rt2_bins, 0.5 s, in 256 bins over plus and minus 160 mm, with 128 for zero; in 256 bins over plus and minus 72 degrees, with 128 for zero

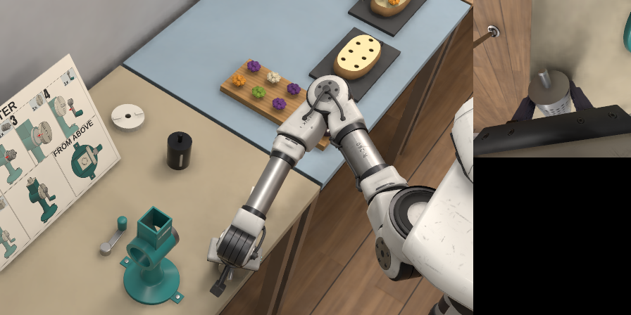R 568 33 22, 17 -39 -91, 92 39 0, 59. Base. Camera 182 907 1532, 28 -57 -77, -83 -55 11

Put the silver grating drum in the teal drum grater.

0 134 128 143 128 128 128 132 128 128 128
